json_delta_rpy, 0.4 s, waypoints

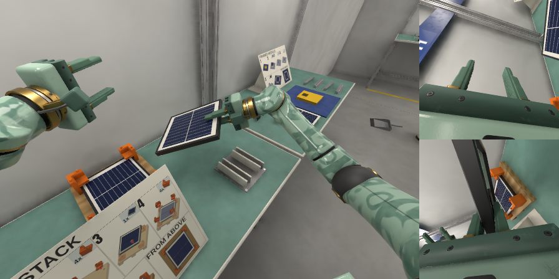R 580 -149 280, 33 85 -40, -12 -39 -91, 18. L 534 108 473, 87 -49 -2, -4 -4 -100, 56. Base. Camera 119 -22 616, 72 -20 -66, -26 -96 0

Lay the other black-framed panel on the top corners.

{"right": {"position": {"x": 18.6, "y": 72.7, "z": 47.3}, "rotation": {"roll": 15.9, "pitch": -5.3, "yaw": -17.0}, "grip": 0.00}, "left": {"position": {"x": 0.9, "y": -4.2, "z": 16.7}, "rotation": {"roll": 2.0, "pitch": -2.4, "yaw": -7.0}}}
